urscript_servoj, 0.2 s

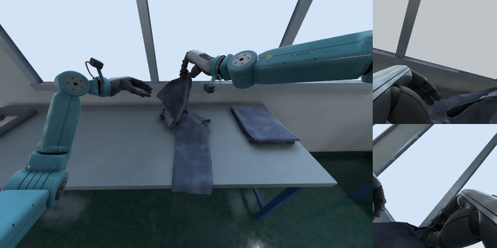R joints 130 27 -122 96 -4 -17 126, 633 9 400, 53 49 -70, 53 45 72, 0, tips 14 40 125, 21 52 126, 5 51 126. L joints 57 27 -13 95 63 -73 58, 619 152 338, 9 -88 -46, -99 -13 5, 38, tips 16 -22 124, 21 -73 125, 4 -76 125. Torso joints 293. Base. Head 0 40. Camera 159 0 558, 77 0 -64, 0 -100 0
servoj([2.2666, 0.4724, -2.1234, 1.6710, -0.0668, -0.3051, 2.1962]) # right
rq_move(255) # right
set_thumb([0.014, 0.040, 0.125]) # right
set_index([0.021, 0.052, 0.126]) # right
set_middle([0.005, 0.051, 0.126]) # right
servoj([0.9937, 0.4643, -0.2199, 1.6600, 1.0987, -1.2717, 1.0164]) # left
rq_move(155) # left
set_thumb([0.016, -0.022, 0.124]) # left
set_index([0.021, -0.073, 0.125]) # left
set_middle([0.004, -0.076, 0.125]) # left
set_torso([0.293])
set_base([0.000, 0.000, 0.0000])
set_head([-0.0004, 0.6985])

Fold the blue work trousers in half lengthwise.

servoj([2.2685, 0.4721, -2.1242, 1.6721, -0.0657, -0.3055, 2.1961]) # right
set_thumb([0.019, 0.072, 0.110]) # right
set_index([0.019, 0.031, 0.116]) # right
set_middle([0.005, 0.040, 0.120]) # right
servoj([1.0022, 0.4379, -0.2495, 1.6580, 1.0628, -1.2677, 1.0433]) # left
rq_move(159) # left
set_thumb([0.015, -0.022, 0.124]) # left
set_middle([0.004, -0.074, 0.125]) # left
